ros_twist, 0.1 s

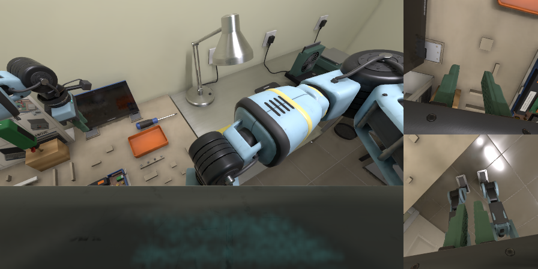R 227 -22 972, 1 0 -100, 0 -100 0, 11. L 468 425 975, 6 3 -100, -87 -49 -6, 32. Base. Head 0 54. Camera 106 0 1418, 58 0 -81, 0 -100 0

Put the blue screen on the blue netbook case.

right_twist: {linear: {x: 0.000, y: 0.000, z: 0.000}, angular: {x: 0.00, y: 0.00, z: 0.00}}
right_gripper: {position: 0.011}
left_twist: {linear: {x: 0.218, y: 0.013, z: 0.096}, angular: {x: 0.01, y: -0.11, z: 0.00}}
left_gripper: {position: 0.032}
cmd_vel: {linear: {x: 0.000, y: 0.000}, angular: {z: 0.00}}
head: {pan: 0.00, tilt: 0.00}
